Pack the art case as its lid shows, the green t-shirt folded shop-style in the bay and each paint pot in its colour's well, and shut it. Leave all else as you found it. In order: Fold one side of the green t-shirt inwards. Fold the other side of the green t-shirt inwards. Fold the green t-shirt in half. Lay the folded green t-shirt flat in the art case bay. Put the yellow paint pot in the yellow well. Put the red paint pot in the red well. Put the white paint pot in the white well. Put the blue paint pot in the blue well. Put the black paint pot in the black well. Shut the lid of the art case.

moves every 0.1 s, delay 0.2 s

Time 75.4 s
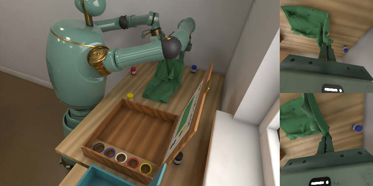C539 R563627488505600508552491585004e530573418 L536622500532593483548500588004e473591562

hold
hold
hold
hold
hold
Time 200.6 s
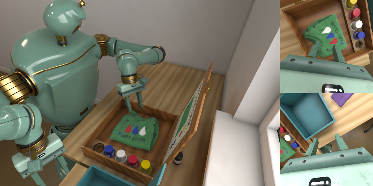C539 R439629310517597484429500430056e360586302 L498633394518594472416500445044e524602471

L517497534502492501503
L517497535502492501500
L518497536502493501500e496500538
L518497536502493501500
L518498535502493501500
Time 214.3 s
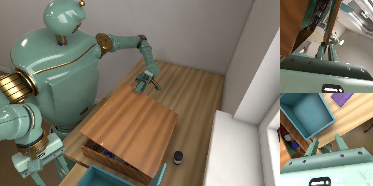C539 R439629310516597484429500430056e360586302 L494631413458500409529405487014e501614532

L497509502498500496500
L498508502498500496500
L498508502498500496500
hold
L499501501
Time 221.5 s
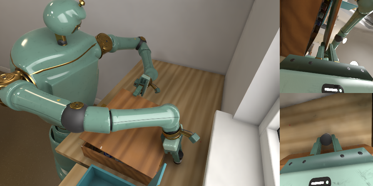C539 R540653346528595488460500408034e452594341 L493636414458500409521403491014e500617532

R499475501
R498476501
R498478500
R498479500500501500500
R495480500500502500500
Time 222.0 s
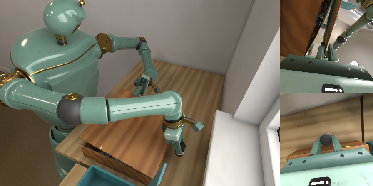C539 R539639346528595488459500409034e452586342 L493636414458500409521403491014e500617532

R490481500500503501500
R482482499500503500500
R475482498500504500500
R468482497501504500500
R464484496501503501500
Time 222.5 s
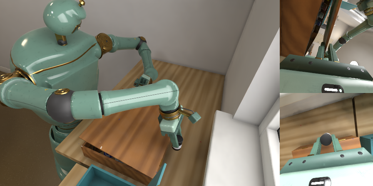C539 R532630345528595486455500411034e446579335 L493636414458500409521403491014e500617532

R460485494500503501500
R458486493500504501500
R457488492500504501500
R458490491501503501500
R459492491501503501500
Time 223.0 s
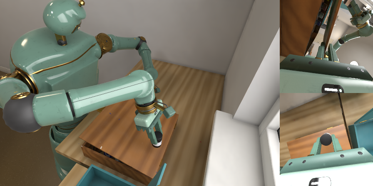C539 R509622342527595484448500414034e430571320 L493636414458500409521403491014e500617532

R461495490500504501500
R462497488500505501500
R462499485500505501500
R460500482500505501500
R458501480500505501500
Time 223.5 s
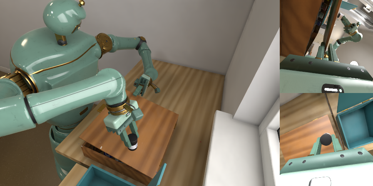C539 R488620335525595482442500419034e412569310 L493636414458500409521403491014e500617532

R457500478500505501500
R457501476500506501500
R458501476500506501500
R459500476500506500500 L500498500
R463500479500506500500 L501494499501501501500
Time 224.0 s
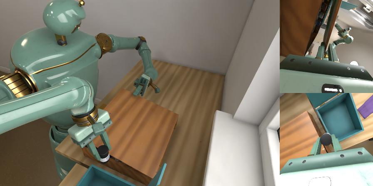C539 R465620322523595480434500425034e389572302 L493636414458500409521403491014e500617532

R468501482500505501500 L503490498502501503500
R474501486500505501500 L504488498502500505500
R480500491500505501500 L504487498502500506500
R486500495500504501500 L505485498503500507500
R490500497500503500500 L506484498504500507500
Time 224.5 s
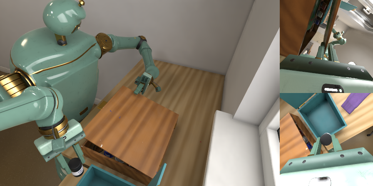C539 R451621315521595478427501431034e372577301 L494631413457500410527405487014e501615532

R491500498500503500500 L506482497504500508500
R491501499500503500500 L507481496504500509500
R492501499500502500500 L508481495504500509500
R492501498500502500500 L509480495504500510500
R493501498500502500500 L510480495504500510500
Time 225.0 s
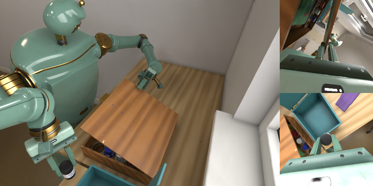C539 R446621314520595477424501435034e368579301 L499621411457501410543412479014e503612530

R494501499500502500500 L512480495504499510500
R494501500500502501500 L513481495505499511500
R494501500500503501500 L514481495505500511500
R496502500500503500500 L515481494505500511500
R497502500 L516481493505500511500
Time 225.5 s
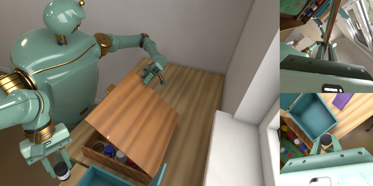C539 R443622313518595476421500439034e366580301 L506610408457500410560425472014e506609527

R497501500500502500500 L515483493505500511500
R497501500500503500500 L515485493504500511500
R498501500 L516486493504499510500
R498502500500502500500 L516487493505499509500
L516488493505500509500
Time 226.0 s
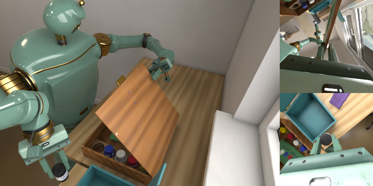C539 R442623313518595476419500442034e365581302 L514603405457500410573440466013e511608522

L516488493504500509500
L515490493503500509500
L513492494503500508500
L512493494503499507500
L511493495503499506500
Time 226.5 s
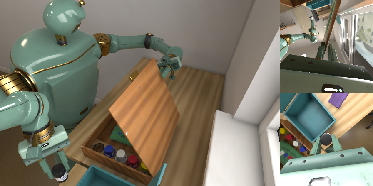C539 R442624313517595476418500443034e365581301 L523597401457500410582457461013e515606515

L510494496503500505500
L508495496502500504500
L505497497501500503500
hold
hold
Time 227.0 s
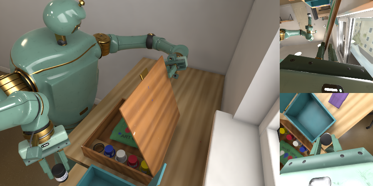C539 R442624313517595476418500443034e365581301 L527595399457500410585466460013e517604512

hold
R503502510500502500500
R506504519500504500500e515490499
R507505522500504500500 Le500497502
R506506522500504499500
R507506521500504499500
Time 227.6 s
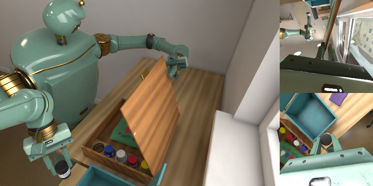C539 R444625318516595475416500446034e370578301 L527595398457500410585466460013e517604512

R507506521500504500500
R507505521500504500500
R506505521500504500500
R505505520500504500500
R505505519500504500500e522492503
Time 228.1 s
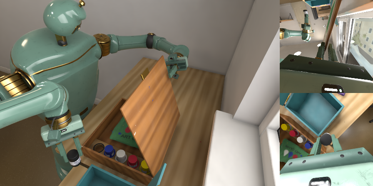C539 R447628330515595473412500453034e383575301 L527595398457500410585466460013e517604512

R506505520501503500500
R507505522501502500500
R508505523500503500500
R508505524500503500500
R508505524500502500500
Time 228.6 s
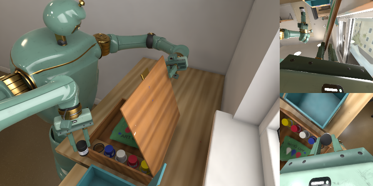C539 R451632342512595472409500459034e397572304 L527595398457500410585466460013e517604512

R507505523501502499500
R506506521501503499500
R505507518500503500500
R504507513500502500500
R503507510500502500500
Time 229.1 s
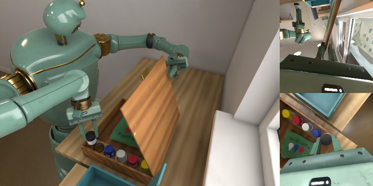C539 R455635353511595471407500464034e413572309 L527595398457500410585466460013e517604512

R502508506
R501510503
R501511502
R500511502
R500512501
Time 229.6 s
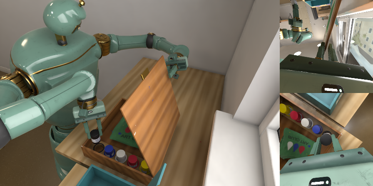C539 R457641357511595471406500466034e418575310 L527595398457500410585466460013e517604512

R500513501
R500514501
R499513501
R499508501
hold
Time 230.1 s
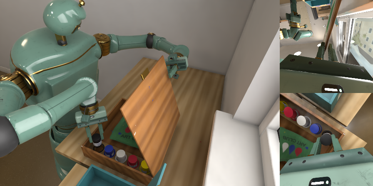C539 R457647357510595471406500466034e421580310 L527595398457500410585466460013e517604512

hold
hold
R500500500
R500503500
R500505499
R500505499
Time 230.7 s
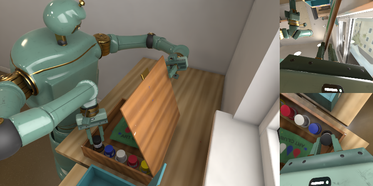C539 R457650357511595471406500466034e421581310 L527595398457500410585466460013e517604512

R500504500
R499504501
R499505500
R499505500
R499505500
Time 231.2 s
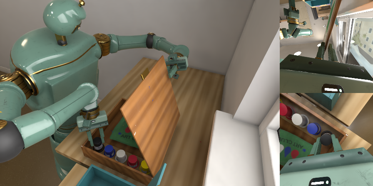C539 R457653357511595471406500466034e422583310 L527595398457500410585466460013e517604512

R499505500
R500505500
R500505500
R499504500
R499503500
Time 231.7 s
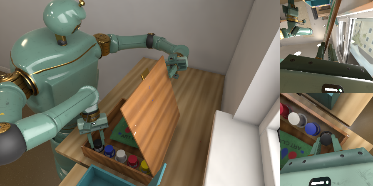C539 R457656357510595471406500466034e422585310 L527595398457500410585466460013e517604512

R500503501
R500503501
R499499500
hold
hold
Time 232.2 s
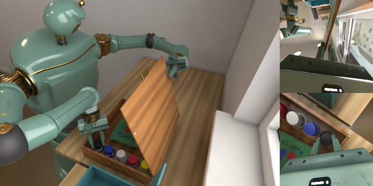C539 R457656357511595471406500466034e422585310 L527595398457500410585466460013e517604512

hold
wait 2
R499500501500500500514
R499500501500500500509
R497500500
hold
